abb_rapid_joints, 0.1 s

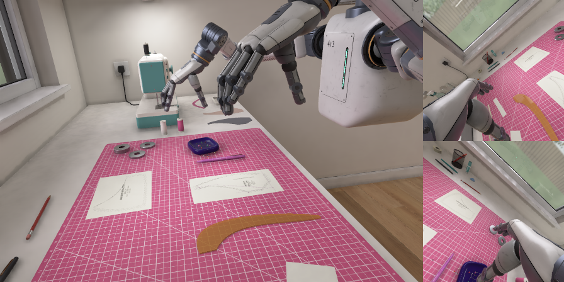R joints 78 36 -66 102 -128 89 -122, 521 -104 176, 0 0 -100, 100 0 0, 96, tips 15 -12 123, 21 106 124, 4 106 125, -13 107 122, -28 104 102. L joints 57 71 -15 111 75 -102 25, 416 331 283, 0 0 -100, -100 0 0, 96, tips 15 12 123, 21 -106 124, 4 -106 125, -13 -107 122, -28 -104 102. Torso joints 580. Camera 550 739 391, -11 -92 -37, -99 14 -6
T_ROB_R: MoveAbsJ [78.2,36.2,-66.0,102.0,-128.5,89.4,-122.5], vmax, fine, tool0;
T_ROB_R: g_MoveTo 96.0;
T_ROB_R: Set_thumb [14.9,-11.9,123.1];
T_ROB_R: Set_index [21.1,105.6,124.2];
T_ROB_R: Set_middle [3.9,106.2,125.3];
T_ROB_R: Set_ring [-12.6,106.7,121.6];
T_ROB_R: Set_little [-28.2,104.3,102.2];
T_ROB_L: MoveAbsJ [57.1,70.5,-15.0,111.1,74.9,-102.0,25.4], vmax, fine, tool0;
T_ROB_L: g_MoveTo 96.0;
T_ROB_L: Set_thumb [15.0,12.0,123.1];
T_ROB_L: Set_index [21.1,-105.7,124.2];
T_ROB_L: Set_middle [4.0,-106.2,125.3];
T_ROB_L: Set_ring [-12.6,-106.9,121.5];
T_ROB_L: Set_little [-28.1,-104.4,102.2];
Set_torso [580.0];

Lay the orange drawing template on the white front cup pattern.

T_ROB_L: Set_middle [3.9,-104.2,125.3];
